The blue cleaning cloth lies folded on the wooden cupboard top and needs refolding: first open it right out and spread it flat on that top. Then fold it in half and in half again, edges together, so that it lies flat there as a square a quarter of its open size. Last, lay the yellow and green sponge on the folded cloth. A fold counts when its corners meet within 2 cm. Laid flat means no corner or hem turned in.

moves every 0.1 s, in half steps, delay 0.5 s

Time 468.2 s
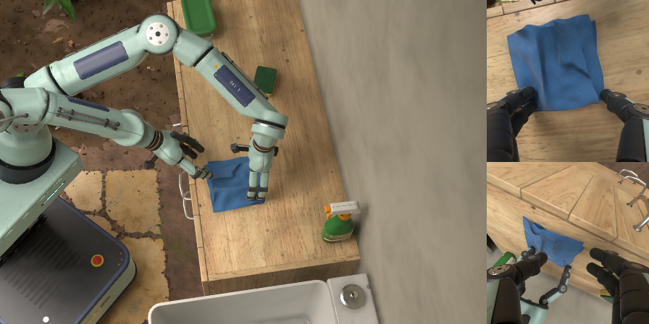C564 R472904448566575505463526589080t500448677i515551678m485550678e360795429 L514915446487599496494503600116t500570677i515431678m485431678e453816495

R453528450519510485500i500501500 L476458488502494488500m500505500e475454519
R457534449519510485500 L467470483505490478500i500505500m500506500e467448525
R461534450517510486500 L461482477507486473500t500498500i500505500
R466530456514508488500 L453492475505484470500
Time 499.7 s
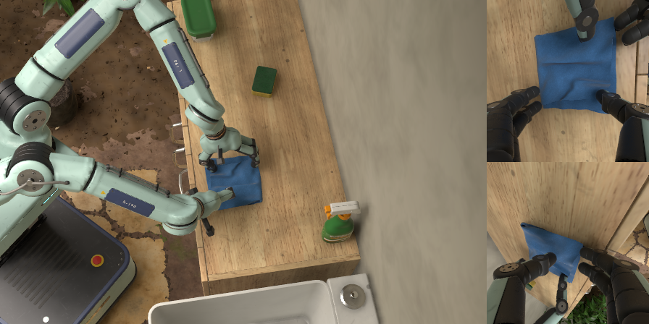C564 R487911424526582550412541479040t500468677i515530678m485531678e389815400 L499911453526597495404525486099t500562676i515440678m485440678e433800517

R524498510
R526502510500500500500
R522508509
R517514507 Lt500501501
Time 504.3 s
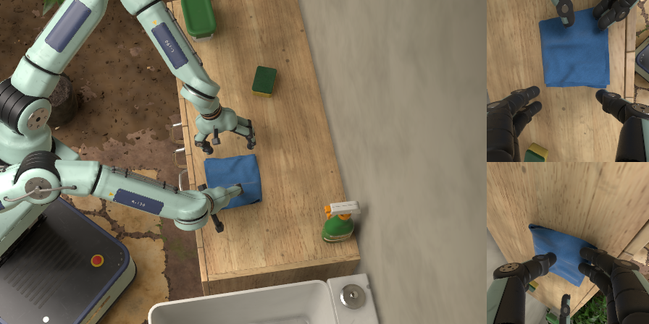C564 R492911427526583550412541478040t500468677i515530678m485531678e392822398 L496903466526597495404525486099t500562677i515440678m485440678e420791522

hold
R498490499
R494474498502502501500t500498500i500511501m500501500
R482468498506510500500i500510501m500502500
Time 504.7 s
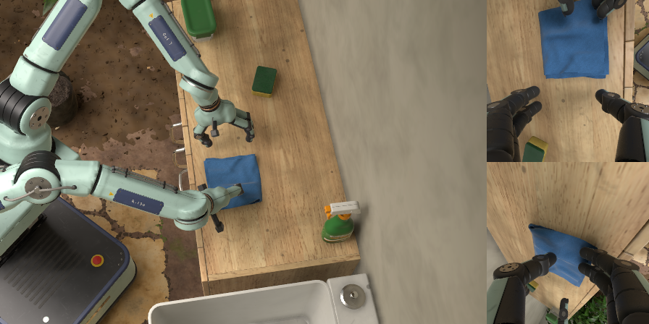C564 R492911427526583550412541478040t500468677i515530678m485531678e392822398 L495902470525597495404525486099t500562677i515440678m485440678e419790523

R470474497513522500500i500499499
R459486496516530501500t500496500i500497499m500505500
R454496494518532502500t500497500i500495499m500503500
R451502495516532501500t500495500i500500499m500505500
R451504495516532501500t500498500i500499500m500502500
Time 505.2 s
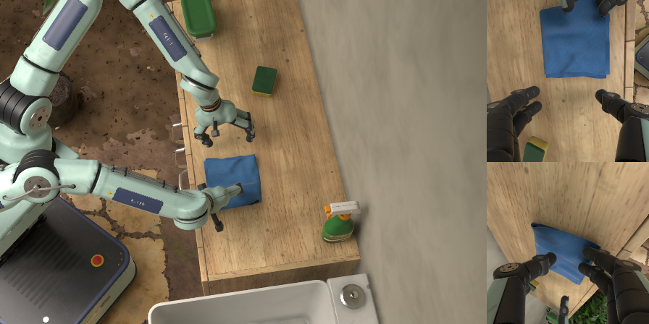C564 R492908426526582550411541479045t500467677i515539680m485531678e390817399 L495902470525597495404525486099t500562677i515440678m485440678e419790523

R451502495518532502500t500496500i500503500m500504500e470456516
R451502495518534502500t500499500i500501500m500501500e470460514
R449504496516532503500t500496500i500504500m500504500e474464511
R451504495516532503500t500499500i500501500m500501500e474468511
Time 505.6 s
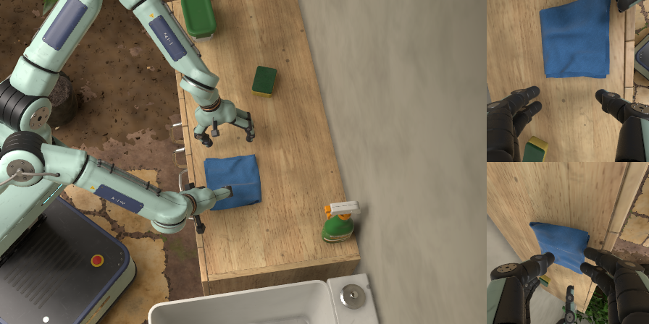C564 R483905425537576553409542504050t500464677i515537679m485535678e383803404 L495902470525597495404524486099t500562677i515440678m485440678e419790523

R451502495518532502500t500496500i500504500m500504500e475474513
R453504496518534502500t500499500i500501500m500501500e476478516
R455506496518534502500t500496500i500504500m500505500
R459510498516532501500t500499500i500501500m500502500
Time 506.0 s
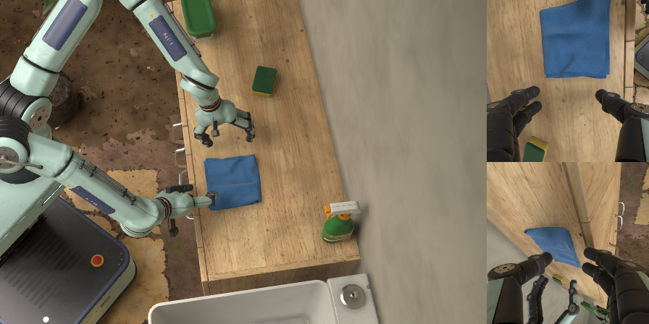C564 R473906425550569552413539531055t500460677i515538678m485538678e377794406 L495902470525597495404524486099t500562677i515440678m485440678e419791523

R467512498516532501500t500496500i500505500m500504500
R473512500517532499500t500499500i500502500m500501500
R475514500519534500500t500496500i500505500m500504500
R477516501518534502500t500498500i500501500m500501500
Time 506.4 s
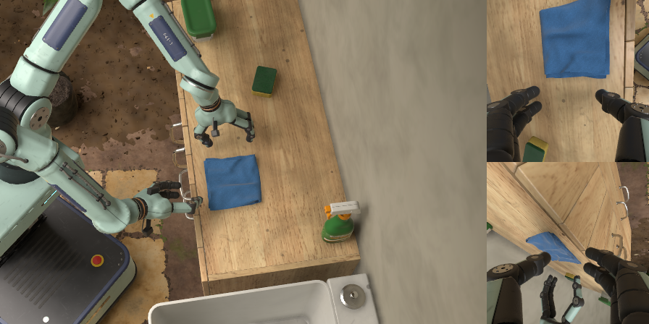C564 R463906423561564547424532556061t500457677i515541678m485541678e372789409 L495902470525597495404525486099t500562677i515440678m485440678e419790523

R477516499518534502500t500495500i500504500m500504500
R477516499516534501500t500499500i500501500m500502500
R475516500516534501500t500496500i500504500m500505500
R477514501517534499500t500493500i500507500m500507500
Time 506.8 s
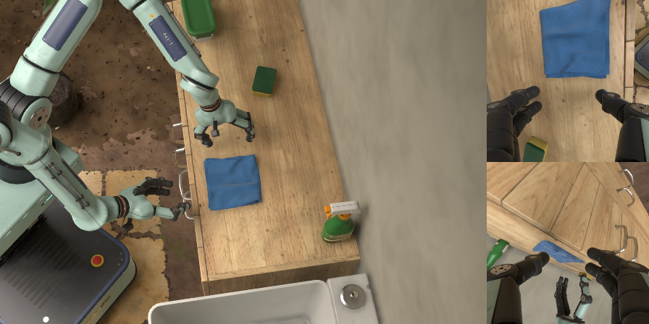C564 R457909423571558539439524576067t500455677i515544678m485544678e369790414 L495902470525597495404525486099t500562677i515440678m485440678e419790523

R477516501517532499500t500490500i500510500m500510500
R479514500516530501500t500490500i500511500m500510500
R485508502510520501500
R494504500
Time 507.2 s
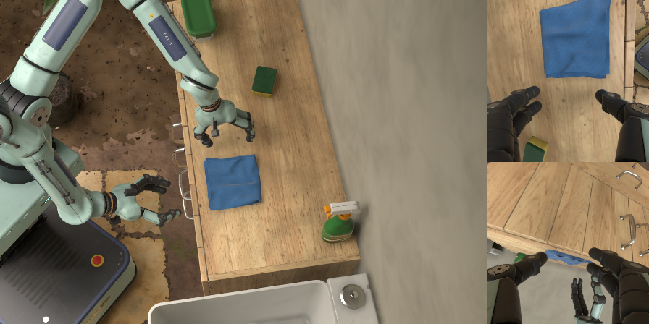C564 R452912423579555527460512591073t500451677i515547678m485547678e366792421 L495902469525597495404525486099t500562677i515440678m485440678e419790523

hold
hold
hold
L511498526501504503500t500497500i500503500m500504500
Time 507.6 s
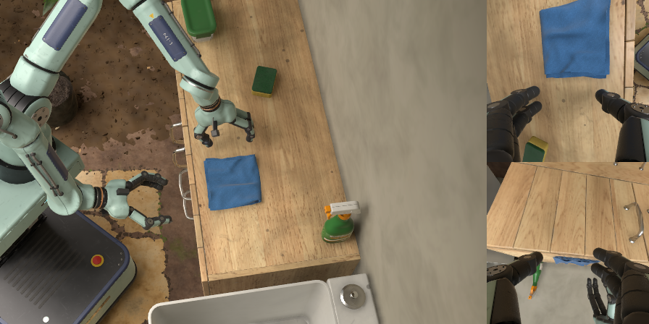C564 R448915422584553516482500598095t500440677i515558678m485558678e363795427 L495902470525597495404525486099t500562677i515440678m485440678e419790523

L523496553502510507500t500496500i500505500m500505500
L535494574503512509500i500504500e498522518
L541494584505514510500t500494500i500505500m500505500e503528518
L541494589505514510500t500502500i500501500m500501500e508528513
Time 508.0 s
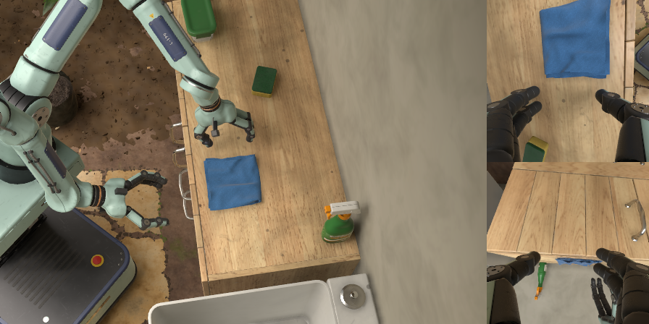C564 R447915422584553514483500599099t500439677i515560678m485560678e362795427 L495902470525597495404525486099t500562677i515440678m485440678e419790523

L543494589505514512500t500500499e514530509
L543494589505516512500t500501500
L543494589505516510500t500499500
L543494589505514510500
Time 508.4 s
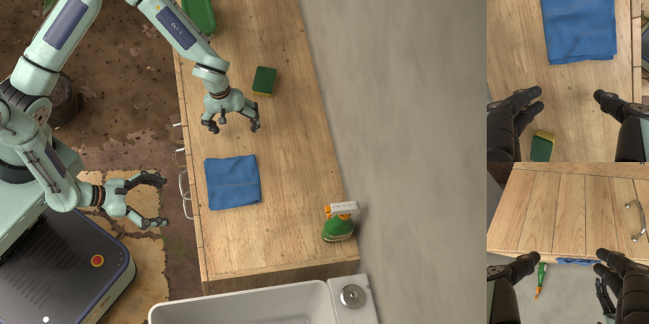C564 R447915423584553514483500599099t500439677i515560678m485560678e362795427 L502901484519598495402519495090t500557677i515445678m485445678e419794526

L541494589505514510500e534538492
L541494584505514510500e538540487
L538496579506514508500e544538480
L532494565506512506500e538532479
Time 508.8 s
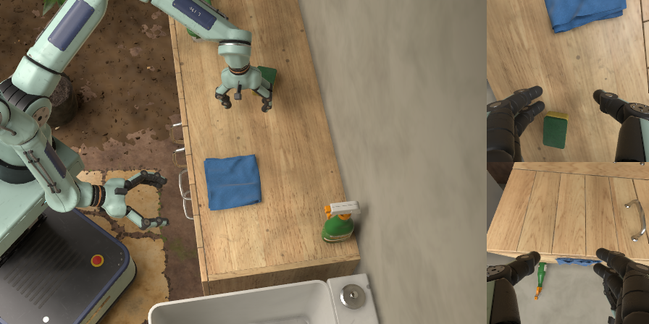C564 R447915422584553514483500599099t500439677i515560678m485560678e362795427 L510900503510599496401511507090t500557677i515445678m485445678e422801527

L524496550505508506500
L512498527503504503500
hold
hold
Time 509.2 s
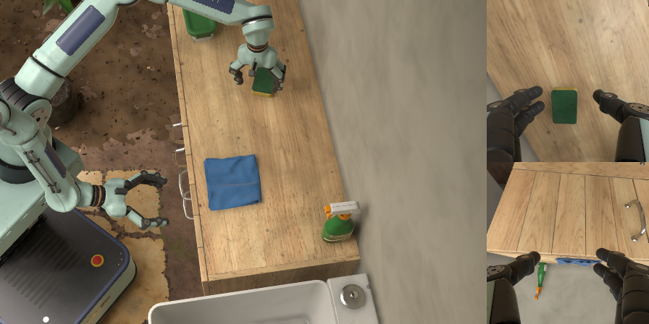C564 R447915423584553514483500599099t500439677i515560678m485560678e362795427 L519899521502600498401503517089t500557677i515445678m485445678e430809525

hold
hold
L504522501
L506546500
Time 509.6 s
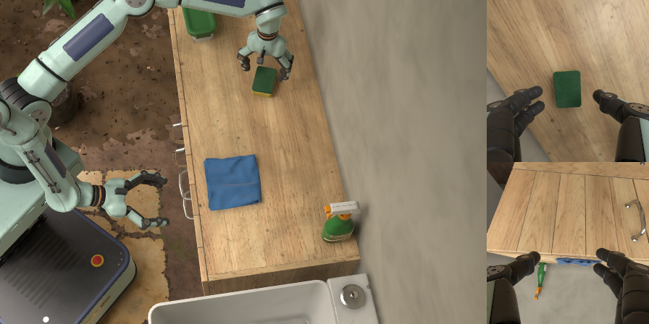C564 R447915422584553514483500599099t500439677i515560678m485560678e362795427 L522898527500600500402500521089t500557677i515445678m485445678e435813522

L504560499
L503558499
L500550500
L500538500
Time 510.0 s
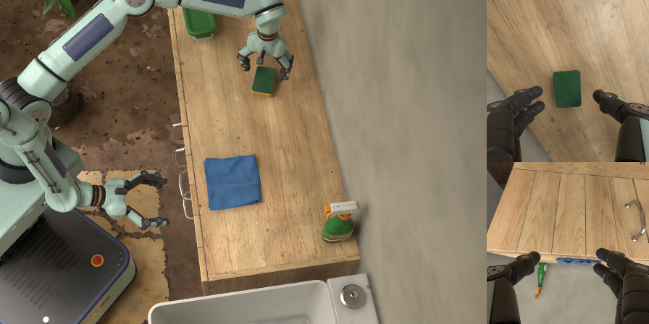C564 R447915422584553514483500599099t500439677i515560678m485560678e362795427 L522900528500600500402500521089t500557677i515445678m485445678e435813522

L500520500
hold
hold
Lt500499500i500502500m500502500
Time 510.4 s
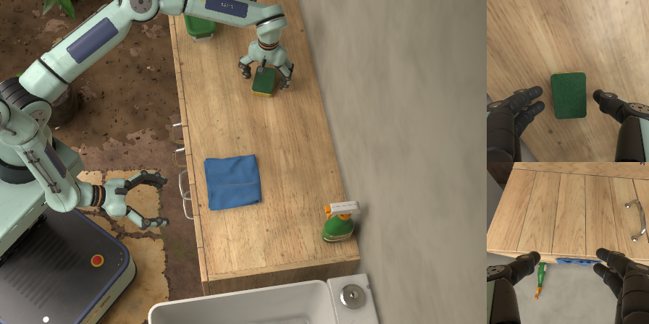C564 R447915422584553514483500599099t500439677i515560678m485560678e362795427 L523912528500600500402500521089t500557677i515445678m485445678e437820522

Lt500495500i500505500m500505500
Lt500492500i500508500m500509500
Lt500490500i500510500m500511500
Lt500489500i500511500m500511500
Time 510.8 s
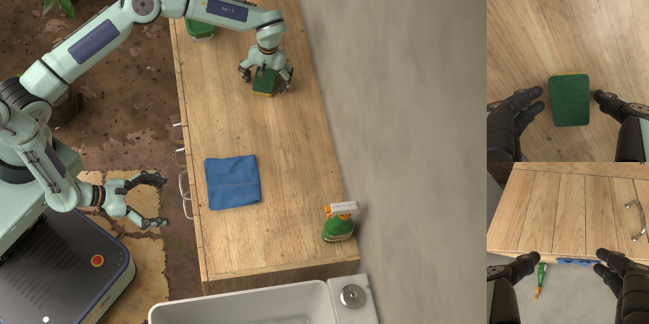C564 R447915422584553514483500599099t500439677i515560678m485560678e362795427 L523914528500600500402500521089t500557677i515445678m485445678e437821522

Lt500489500i500512500m500511500
Lt500489500i500511500m500510500
Lt500497500i500502500m500502500
Lt500493498i500504499m500505499
Lt500492498i500505499m500506499
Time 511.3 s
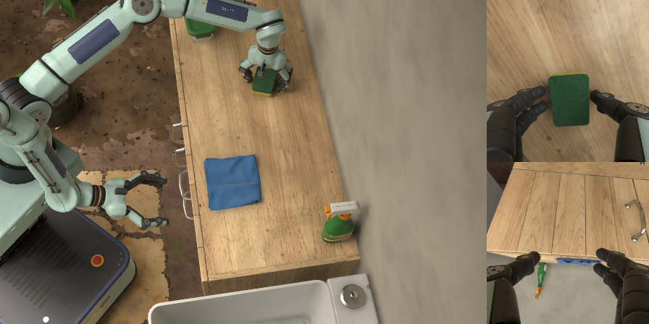C564 R447915422584553514483500599099t500439677i515560678m485560678e362795427 L523914528500600500402500521071t500548677i515454678m485455678e437821522

Li500506499
hold
Li500505499m500505499
Lt500495499m500505499
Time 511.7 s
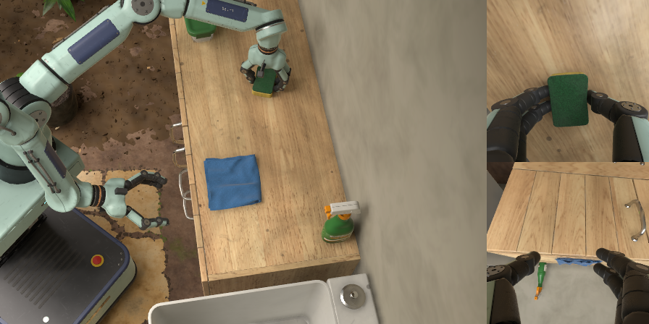C564 R447915422584553514483500599099t500439677i515560678m485560678e362795427 L523914528500600500402500521056t500541677i515462678m485462678e437821522

hold
hold
L499470496t500495499e493486502
L497442489e490466499
L491428468e482448496
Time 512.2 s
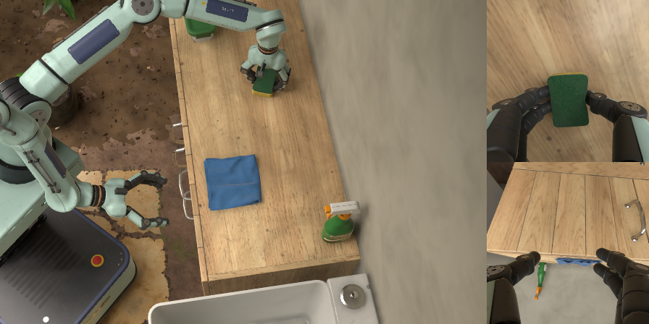C564 R447915422584553514483500599099t500439677i515560678m485560678e362795427 L523914528500600500402500521050t500537676i515465678m485465678e437821522

L483436442e480444496
L479458420e483452495
L475480406
L473494399
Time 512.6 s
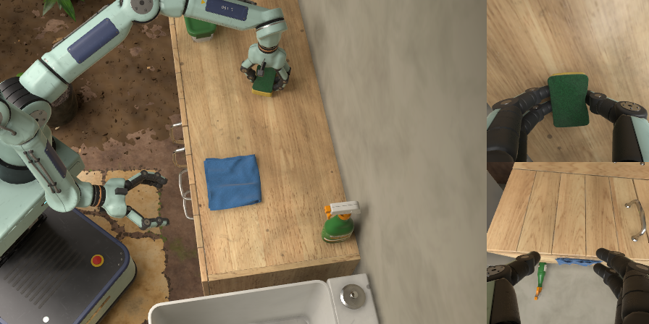C564 R447915423584553514483500599099t500439677i515560678m485560678e362795427 L523908527500600500402500521049t500537676i515465678m485465678e436818523

L473498399
L473498399e500480487
L473498399e504486487
L473498399e507488483
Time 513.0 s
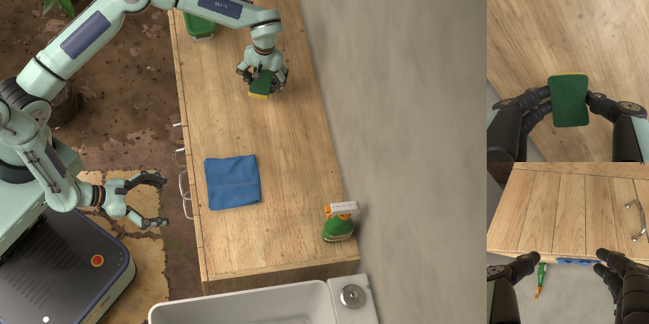C564 R447915422584553514483500599099t500439677i515560678m485560678e362795427 L519899511500600501402500521049t500536676i515465678m485465678e433808521

L473498399e511488478
L475498400e514488475
L474498402e517492474
L473498399e518494470
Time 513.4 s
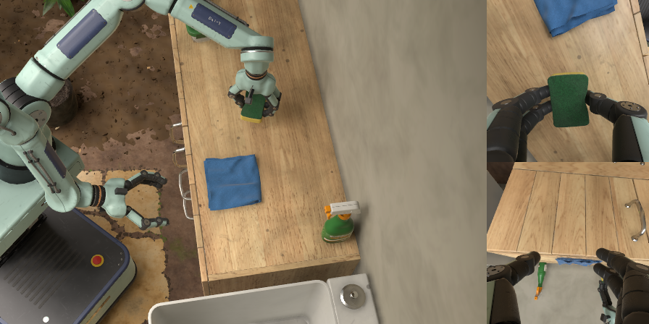C564 R447915422584553514483500599099t500439677i515560678m485560678e362795427 L513899490500600501402500520049t500536676i515465678m485465678e433802518

L473500399e520498469
L474508402e525504468
L476520409e529512467
L480540431e529526475
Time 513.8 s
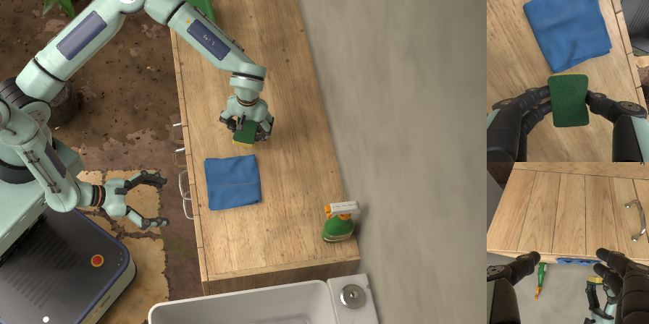C564 R447915422584553514483500599099t500439677i515560678m485560678e362795427 L507899469500600501402500520049t500536676i515465678m485465678e436800513

L487556454
L494554479
L498542493
L499522497
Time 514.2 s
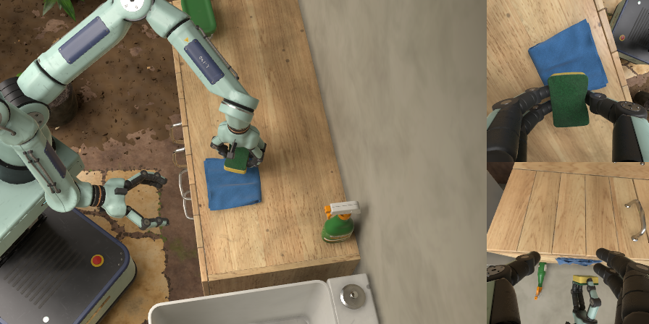C564 R447915422584553514483500599099t500439677i515560678m485560678e362795427 L502901449500600501402500520049t500536676i515465678m485465678e441801506

hold
hold
hold
Lt500497500i500502500m500502500
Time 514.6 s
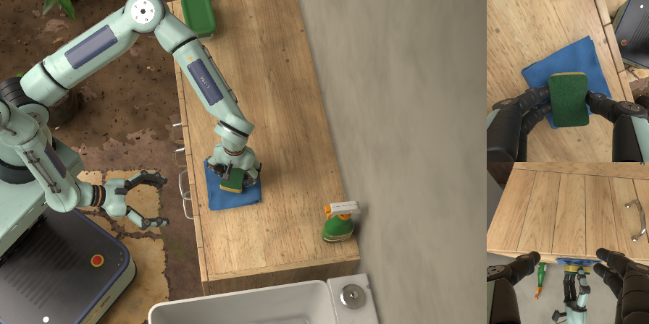C564 R447915422584553514483500599099t500439677i515560678m485560678e362795427 L500911442500600500402500521049t500536676i515465678m485465678e446807503

L500500500t500505500i500494500m500494500
Lt500514501i500485501m500485501
Lt500516500i500484500m500484500
Lt500513500i500488500m500487500
Lt500506500m500494500
Li500498500m500498500
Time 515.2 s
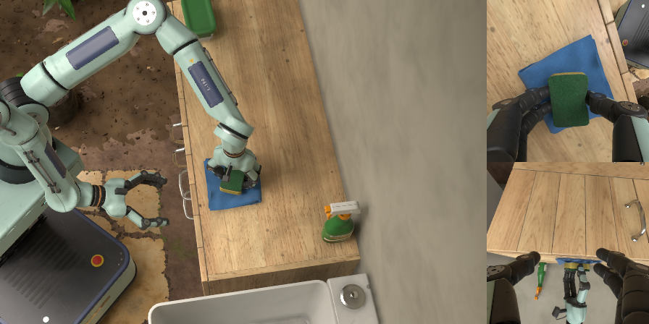C564 R447915422584553514483500599099t500439677i515560678m485560678e362795427 L500912442500600500402500521052t500538676i515463678m485463678e446808503

hold
hold
hold
L500468500
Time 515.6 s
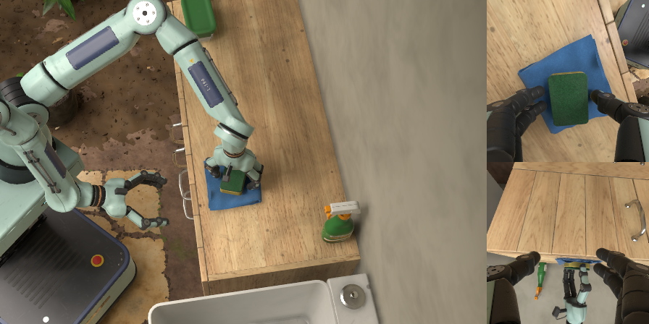C564 R447915422584553514483500599099t500439677i515560678m485560678e362795427 L500912442500600500402500521085t500555677i515447678m485447678e446808503

L499436502e482464503
L494410505e474450504
L488402511e465440506
L474404523e450432513
L457414537e438430523
L444426552e425432531
L438438558e417432530
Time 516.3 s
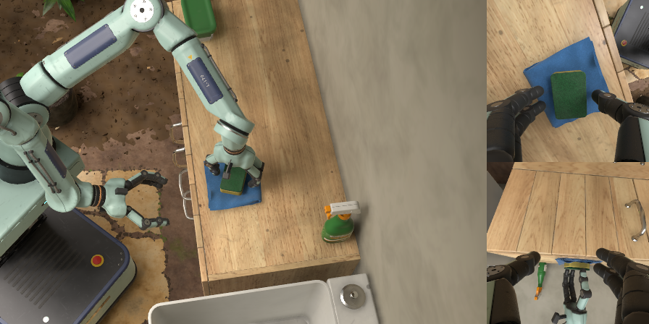C564 R447915422584553514483500599099t500439677i515560678m485560678e362795427 L500904443500600500402500521085t500555677i515447678m485447678e443801504

L436448555e417438524
L441452553e419442516
L450458545e428452509
L459466537e440460504
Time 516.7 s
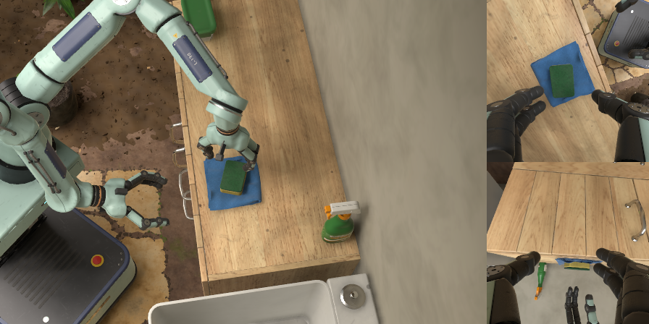C564 R447915422584553514483500599099t500439677i515560678m485560678e362795427 L493884448501600500402501521085t500555677i515447678m485447678e430786508

L476480522
L491494510
hold
hold
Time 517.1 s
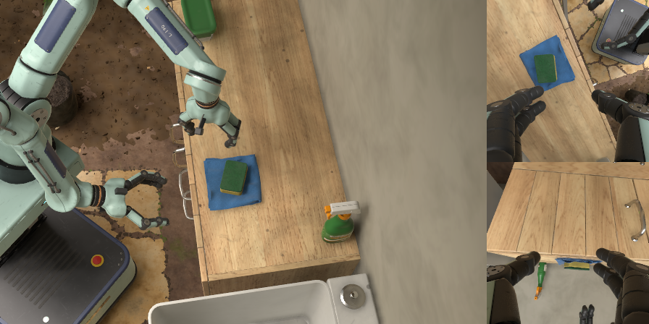C564 R447915422584553514483500599099t500439677i515560678m485560678e362795427 L481873460501600500402501521085t500555677i515447678m485447678e412774512

hold
hold
hold
hold
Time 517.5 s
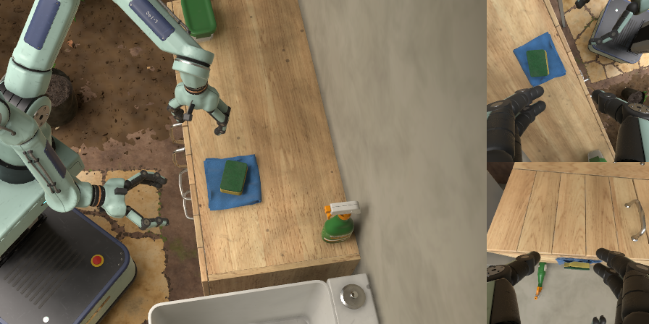C564 R447915422584553514483500599099t500439677i515560678m485560678e362795427 L477870464500600500402500521085t500555677i515447678m485447678e408771512

hold
hold
hold
hold
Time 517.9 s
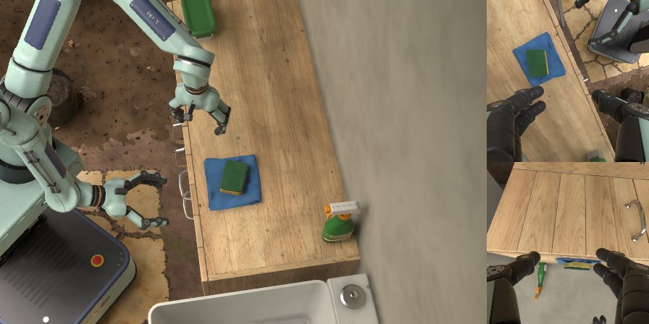C564 R447915422584553514483500599099t500439677i515560678m485560678e362795427 L477870464500600500402500521085t500555677i515447678m485447678e408771512

hold
hold
hold
hold
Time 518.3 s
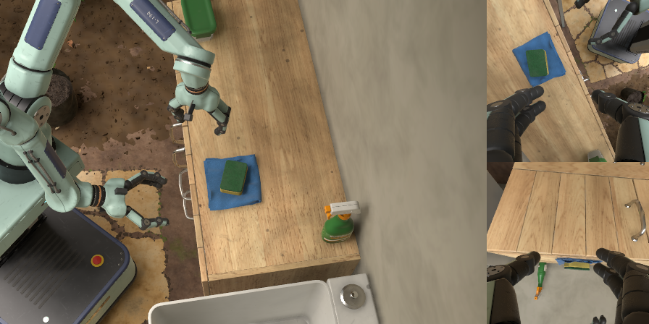C564 R447915422584553514483500599099t500439677i515560678m485560678e362795427 L477870464500600500402500521085t500555677i515447678m485447678e408771512

hold
hold
hold
hold
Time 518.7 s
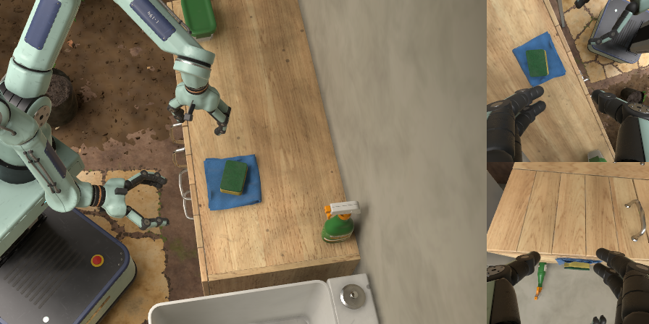C564 R447915422584553514483500599099t500439677i515560678m485560678e362795427 L477870464500600500402500521085t500555677i515447678m485447678e408771512

done
